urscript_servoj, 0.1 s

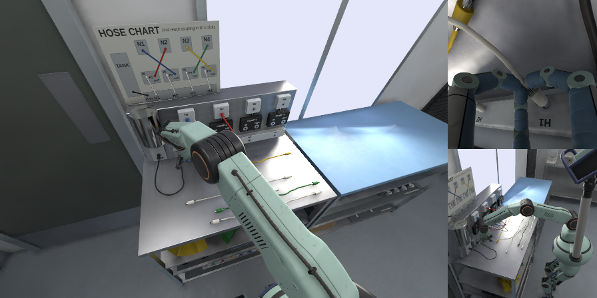R joints -23 60 53 -29 63 9, 647 175 40, 17 -35 -92, 89 46 -1, 4, tips 0 -11 132, 12 5 133, -5 1 133. Torso joints 291. Base. Head -15 45. Camera 50 189 696, 68 -18 -71, -26 -97 0
servoj([-0.3991, 1.0440, 0.9207, -0.5025, 1.1034, 0.1581])
rq_move(249)
set_thumb([0.000, -0.011, 0.132])
set_index([0.012, 0.005, 0.133])
set_middle([-0.005, 0.001, 0.133])
set_torso([0.291])
set_base([0.000, 0.000, 0.0000])
set_head([-0.2618, 0.7842])

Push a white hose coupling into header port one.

servoj([-0.3942, 1.0588, 0.8949, -0.5005, 1.1094, 0.1478])
rq_move(255)
set_thumb([0.000, -0.009, 0.131])
set_index([0.006, 0.004, 0.130])
set_middle([0.000, 0.000, 0.129])
set_base([0.000, 0.000, 0.0003])
set_head([-0.2637, 0.7841])
